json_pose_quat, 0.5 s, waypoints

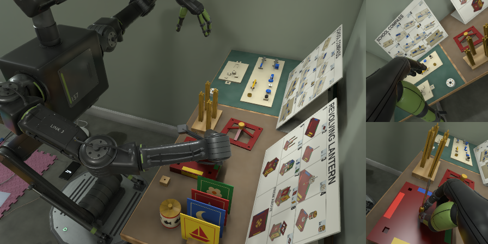R 527 -2 827, -37 7 -93, 0 100 8, 0, tips 16 38 124, 16 58 125, 7 44 65, -10 43 58, -21 41 52. L 350 384 1057, 0 0 -100, -100 0 0, 96, tips 15 12 123, 21 -106 124, 4 -106 125, -13 -107 122, -28 -104 102. Base. Camera 747 -643 1540, -30 70 -65, 92 38 -2
{"right": {"position": [0.527, -0.002, 0.827], "rotation": [0.187, 0.008, -0.982, -0.039], "gripper": 0.000, "thumb": [0.016, 0.038, 0.124], "index": [0.016, 0.058, 0.125], "middle": [0.007, 0.044, 0.065], "ring": [-0.010, 0.043, 0.058], "little": [-0.021, 0.041, 0.052]}, "left": {"position": [0.350, 0.384, 1.057], "rotation": [0.001, 0.707, -0.707, 0.000], "gripper": 0.096, "thumb": [0.015, 0.012, 0.123], "index": [0.021, -0.106, 0.124], "middle": [0.004, -0.106, 0.125], "ring": [-0.013, -0.107, 0.122], "little": [-0.028, -0.104, 0.102]}, "base": [0.000, 0.000, 0.000]}

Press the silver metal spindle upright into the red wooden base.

{"right": {"position": [0.528, -0.002, 0.822], "thumb": [0.015, 0.035, 0.124], "index": [0.016, 0.059, 0.125], "middle": [0.007, 0.046, 0.068], "ring": [-0.010, 0.041, 0.062], "little": [-0.021, 0.040, 0.055]}, "left": {"rotation": [0.000, 0.707, -0.707, 0.000]}}
